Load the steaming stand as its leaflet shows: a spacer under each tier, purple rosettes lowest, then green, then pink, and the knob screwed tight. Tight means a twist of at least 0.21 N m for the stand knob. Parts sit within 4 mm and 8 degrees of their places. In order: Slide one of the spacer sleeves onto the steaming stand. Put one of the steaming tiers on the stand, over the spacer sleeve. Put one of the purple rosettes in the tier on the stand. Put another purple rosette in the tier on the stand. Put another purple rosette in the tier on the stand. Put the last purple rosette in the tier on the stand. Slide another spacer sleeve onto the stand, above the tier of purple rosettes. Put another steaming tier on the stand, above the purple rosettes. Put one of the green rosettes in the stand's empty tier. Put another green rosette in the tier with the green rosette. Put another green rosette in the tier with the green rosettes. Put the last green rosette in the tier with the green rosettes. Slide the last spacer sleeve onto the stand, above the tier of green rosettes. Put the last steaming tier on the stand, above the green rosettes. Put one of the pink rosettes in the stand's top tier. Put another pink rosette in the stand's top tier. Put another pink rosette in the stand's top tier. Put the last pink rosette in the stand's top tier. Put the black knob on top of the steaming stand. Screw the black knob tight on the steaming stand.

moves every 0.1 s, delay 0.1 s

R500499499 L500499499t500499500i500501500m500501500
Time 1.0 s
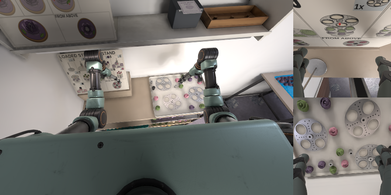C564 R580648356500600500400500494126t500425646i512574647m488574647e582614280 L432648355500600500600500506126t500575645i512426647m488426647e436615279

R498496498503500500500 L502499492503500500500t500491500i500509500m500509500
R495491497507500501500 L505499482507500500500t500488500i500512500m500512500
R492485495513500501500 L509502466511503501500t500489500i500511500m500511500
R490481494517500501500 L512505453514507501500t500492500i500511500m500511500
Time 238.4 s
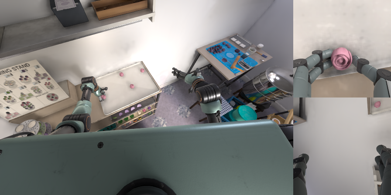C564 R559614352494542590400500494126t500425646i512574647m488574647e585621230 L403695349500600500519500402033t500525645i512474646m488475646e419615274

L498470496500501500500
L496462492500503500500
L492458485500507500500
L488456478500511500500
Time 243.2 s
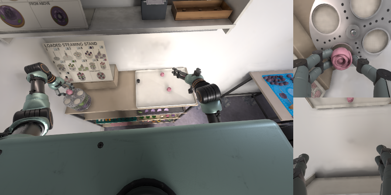C564 R559614352494542590400500494126t500425646i512574647m488574647e585621230 L352662344500600500455500411033t500525645i512475646m488475646e389597274

hold
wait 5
L503499498
L504499498
hold
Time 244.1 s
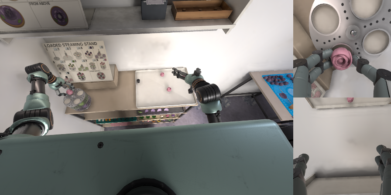C564 R559614352494542590400500494126t500425646i512574647m488574647e585621230 L352662344500600500455500411033t500525645i512475646m488475646e389597274

hold
hold
Lt500495498i500504499m500504499
Lt500499500i500501500m500501500
Lt500501500i500498500m500498500
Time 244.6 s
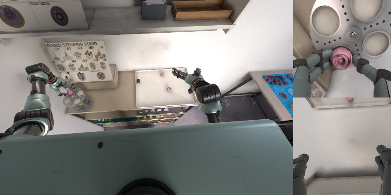C564 R559614352494542590400500494126t500425646i512574647m488574647e585621230 L353662344500600500455500411034t500526645i512475646m488475646e389598273

Lt500502500i500497500m500497500
Lt500504500i500496500m500496500
Li500496500
Lt500503500i500498500m500497500
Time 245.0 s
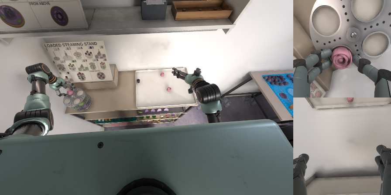C564 R559614352494542590400500494126t500425646i512574647m488574647e585621230 L353662344500600500455500411041t500530645i512471646m488472646e389598273

Li500499500
L501493499i500499500
L502483499t500501500m500499500
L507475498
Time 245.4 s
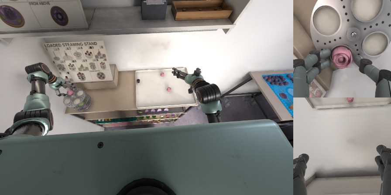C564 R559614352494542590400500494126t500425646i512574647m488574647e585621230 L353659344500600500455500411044t500531645i512470646m488470646e388597273

L516472498
L528478497
L540489497
L548499497
